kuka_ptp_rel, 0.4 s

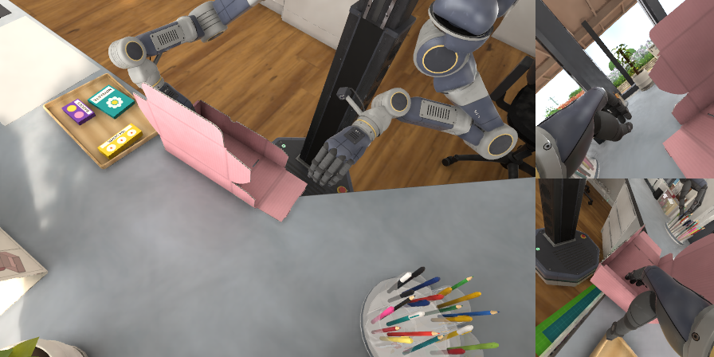R joints 51 48 -59 72 76 -106 -95, 446 -257 795, 0 -3 -100, -31 95 -2, 96, tips 15 -12 123, 21 106 124, 4 106 126, -13 107 121, -28 104 102. L joints -72 -48 36 142 147 53 -118, 389 163 927, 58 -4 -81, -81 7 -58, 3, tips 15 -38 124, 21 -56 125, 4 -56 126, -12 -57 121, -28 -59 109. Torso joints 531. Base. Camera 808 282 1554, -45 -26 -86, -65 75 11

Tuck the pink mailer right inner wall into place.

R: PTP_REL {A1 -1.25, A2 -1.81, A3 -0.83, A4 5.46, A5 -4.22, A6 2.77, A7 10.37}
L: GRIP(3.9)
